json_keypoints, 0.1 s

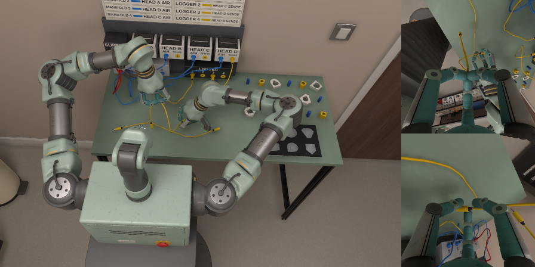R 464 -94 935, 5 44 -90, -16 89 43, 19, tips 0 -19 148, 15 9 148, -15 8 147. L 420 -6 1126, 0 -19 -98, 99 12 -2, 0, tips 0 7 134, 7 -5 135, -5 -3 133. Base. Camera -284 -134 2035, 53 -3 -85, 2 -100 5
{"right": {"points": [457.7, -146.8, 1042.1, 467.0, -111.2, 926.2, 460.7, -76.4, 943.0], "thumb": [0.0, -18.5, 147.6], "index": [14.6, 8.9, 147.6], "middle": [-15.0, 8.2, 147.4]}, "left": {"points": [420.0, 16.7, 1243.6, 429.9, -5.2, 1125.6, 410.1, -7.5, 1126.1], "thumb": [0.0, 6.7, 133.8], "index": [7.1, -5.0, 134.6], "middle": [-4.8, -3.4, 132.9]}, "base": [0.0, 0.0, 0.000]}

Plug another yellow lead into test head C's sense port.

{"right": {"points": [457.7, -145.4, 1042.4, 472.0, -136.9, 913.5, 455.8, -48.1, 956.2], "thumb": [0.0, -48.6, 147.1], "index": [41.9, 23.9, 146.9], "middle": [-42.0, 24.0, 147.0]}, "left": {"points": [420.0, 18.6, 1243.6, 429.9, -3.4, 1125.7, 410.0, -5.8, 1126.1], "thumb": [0.0, 1.9, 130.2], "index": [0.7, -0.5, 129.3], "middle": [-0.8, -0.5, 129.4]}, "base": [0.1, 0.0, 0.000]}
